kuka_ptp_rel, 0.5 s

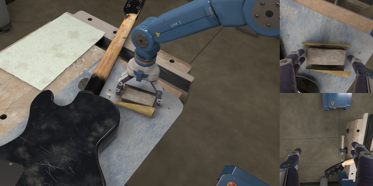R joints 135 0 59 0 -75 -90, 662 -225 215, 0 0 -100, 0 100 0, 126, tips 0 -75 146, 12 74 147, -12 74 147. L joints 126 0 78 0 -46 15, 629 226 29, 1 0 -100, -96 -26 -1, 113, tips 0 65 147, 12 -65 147, -12 -65 147. Torso joints 742. Camera 325 786 739, 32 -59 -74, -82 -56 9

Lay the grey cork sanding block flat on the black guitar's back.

R: PTP_REL {A1 -0.10, A2 -0.01, A3 -0.16, A4 0.00, A5 -0.07, A6 0.00}
L: PTP_REL {A1 -0.75, A2 0.01, A3 -0.46, A4 -0.01, A5 0.24, A6 -0.17}
L: GRIP(111.7)
L: SET_thumb({thumb_x 0.0, thumb_y -2.7, thumb_z -0.6})
L: SET_index({index_x 0.0, index_y 3.4, index_z -0.7})
L: SET_middle({middle_x 0.0, middle_y 3.4, middle_z -0.7})
